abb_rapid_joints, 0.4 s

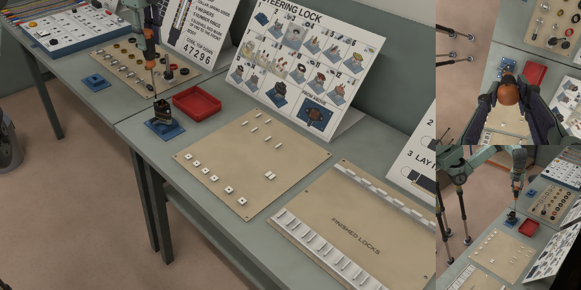R joints -58 118 69 97 58 105 -149, 668 9 259, 0 0 -100, 98 18 0, 31. Torso joints 601. Base. Camera 154 -678 682, 55 49 -68, 66 -75 0
MoveAbsJ [-58.2,118.3,69.1,97.2,58.2,104.7,-149.0], vmax, fine, tool0;
g_MoveTo 31.4;
Set_torso [600.6];
Set_base [0.0,0.0,0.0];

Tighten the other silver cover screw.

MoveAbsJ [-58.1,116.6,68.7,98.4,59.5,104.9,-143.0], vmax, fine, tool0;
g_MoveTo 22.0;
Set_base [-0.1,0.0,0.0];
